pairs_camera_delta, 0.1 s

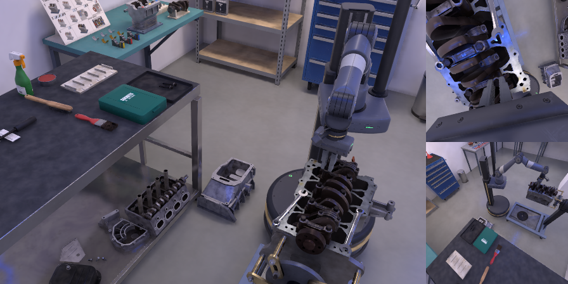R 363 75 1326, -1 81 59, -82 -35 45, 13. Base. Camera 1864, 2 -80 -60

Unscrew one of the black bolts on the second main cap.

position x=+0 y=+0 z=+1 rotation rx=+0.1 ry=+0.3 rz=+0.2 grip=+15 | base forward=+0 left=+0 turn_left=+0.0
